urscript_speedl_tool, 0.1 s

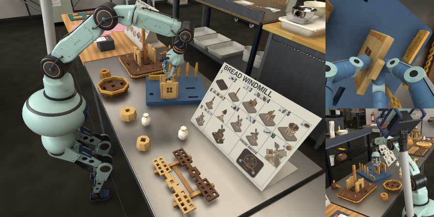R 30 575 1037, -29 94 20, -7 -23 97, 7, tips 0 -22 146, 6 2 147, -6 1 147. Base. Camera 690, 0 61 79, 100 0 0

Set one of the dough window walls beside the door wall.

speedl(in_tool([0.008, 0.007, -0.028, 0.00, 0.00, 0.00]), a=5)
rq_move(255)
set_thumb([0.000, 0.000, 0.000])
set_index([0.000, 0.000, 0.000])
set_middle([0.000, 0.000, 0.000])
set_base([0.000, 0.000, 0.00])
